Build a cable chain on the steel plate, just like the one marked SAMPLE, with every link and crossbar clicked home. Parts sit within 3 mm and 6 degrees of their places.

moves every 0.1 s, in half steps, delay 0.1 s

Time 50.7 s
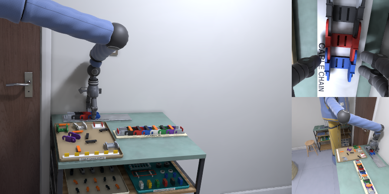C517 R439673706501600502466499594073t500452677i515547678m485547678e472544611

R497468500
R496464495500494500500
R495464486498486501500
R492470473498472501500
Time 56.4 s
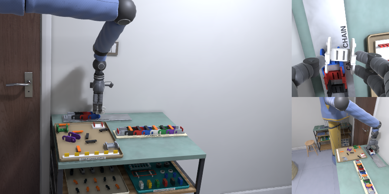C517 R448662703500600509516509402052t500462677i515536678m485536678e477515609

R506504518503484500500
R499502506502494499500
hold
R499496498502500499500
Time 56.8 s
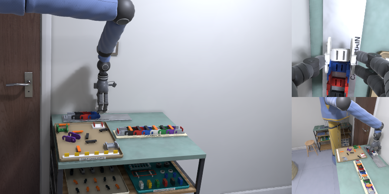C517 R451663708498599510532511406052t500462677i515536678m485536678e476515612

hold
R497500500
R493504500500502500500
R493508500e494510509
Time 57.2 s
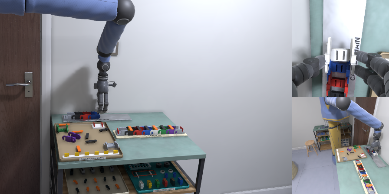C517 R451663708498599511532511406052t500462677i515536678m485536678e476515612

R494510499e494508509
R496508501
R494502502
R494498505496500498500
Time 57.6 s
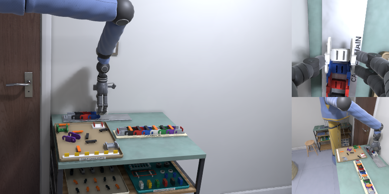C517 R450666708498599511531511406052t500462677i515536678m485536678e475516613

R495502506488500497500
R493506508484500495500
R496508505486500495500
R496512501492500496500
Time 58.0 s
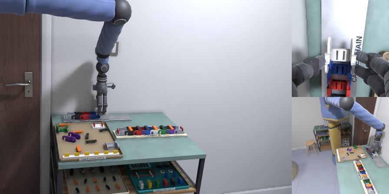C517 R450667709500600504531504405052t500462677i515536678m485537678e471517620

R498514497
R499516496
R499516496
R497514500
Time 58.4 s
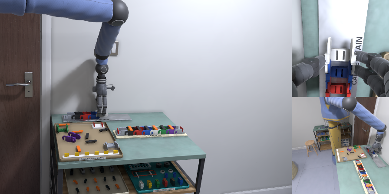C517 R450670709501600501531500405052t500462677i515536678m485537678e469519623

R497512500
R496506498
R496504498
hold
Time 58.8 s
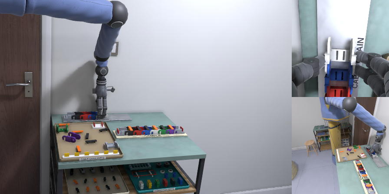C517 R450673709501600501531500405052t500462676i515536678m485536678e468520624

R496504498
hold
Rt500506499i500495499m500495499
Rt500499500i500499500m500499500
Rt500499500i500501500m500501500
Rt500498500i500503500m500503500
Rt500497500i500504500m500504500
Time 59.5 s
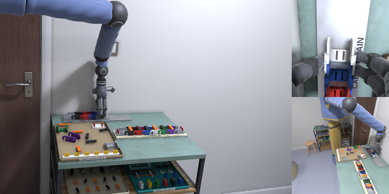C517 R450673709501600501531500405055t500460676i515537678m485537678e468521624

Rt500492500i500508500m500508500
Rt500492500i500508500m500508500
Rt500495500
hold
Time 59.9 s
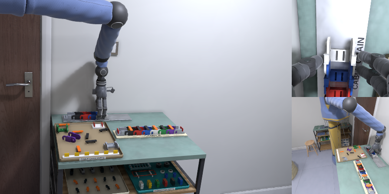C517 R450674709501600501531500405069t500453676i515544678m485544678e468521624

hold
R497494500i500501500
R497486500
R497476500
R497468500
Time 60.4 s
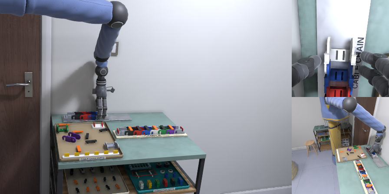C517 R450673709501600501531500405073t500452676i515547678m485547678e468520624

R493464490500506500500
R484460479500514500500
R470466460500528500500
R451480439498546501500e522504463
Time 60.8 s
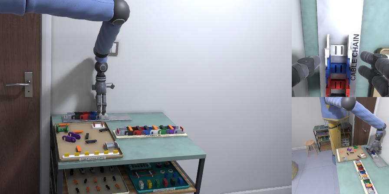C517 R449666707501600501527501404073t500452676i515547678m485547678e471516620

R436494416498562501500e531536441
R423498403498572501500e534558429
R421498394498578501500e531554429
R420500392498580501500e525540438
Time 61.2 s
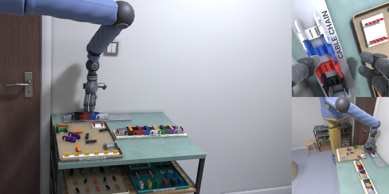C517 R437663692501600500485501401073t500452676i515547678m485547678e477521608

R419500393498580501500e520536444
R417502395498578501500e517536449
R422500398500576503500e514532452
R431500407500570503500e509518466
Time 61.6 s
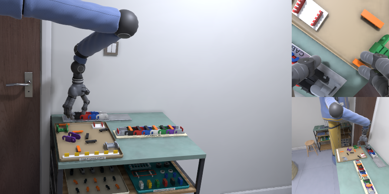C517 R420664670501600501434501425073t500452676i515547678m485547678e482529596

R442498421498560501500e509508476
R456498443498544501500e503508485
R472498463498526501500e502508489
R488498484498512501500
